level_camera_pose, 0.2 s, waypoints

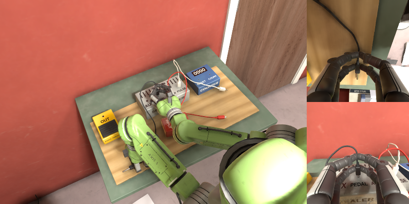R -49 826 687, -40 11 91, 92 0 40, 0, tips 18 -6 143, 18 4 143, -18 11 145, -18 -12 145. L -132 934 408, -5 100 -2, 47 0 -88, 0, tips 19 6 143, 18 -3 143, -18 -12 145, -18 12 145. Base. Camera 956, -6 80 60, 100 8 0
R488706422460511591592500540000t500500500i500500500m500500500r500500500 L467734352495600498547500412000t500500500i500500500m500500500r500500500 B500500500

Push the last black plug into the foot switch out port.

R488709422460512591592500540000t500520488i500471480m500463476r500537476 L467734352495600497547500412000t500480488i500528481m500537477r500463477
